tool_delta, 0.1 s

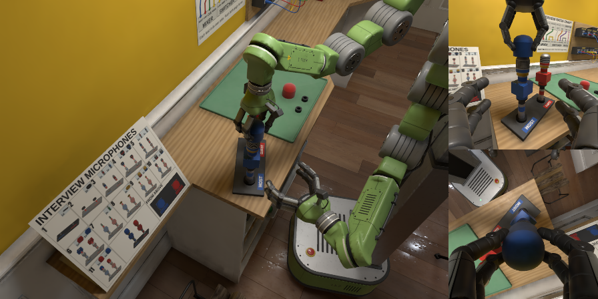R 92 671 655, 0 100 0, -81 0 -59, 38, tips 19 -27 146, 18 27 146, -18 27 146, -18 -27 146. L 177 741 529, -55 0 84, 84 0 55, 100, tips 19 58 147, 18 -58 146, -18 -58 147, -18 58 147. Base. Camera 946, 0 76 65, 100 0 0

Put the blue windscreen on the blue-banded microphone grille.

R500500501500500500485t499517495i502475492m502476492r502526491 L500500500500500500501t500500500i500500500m500499500r500500500 B500500500
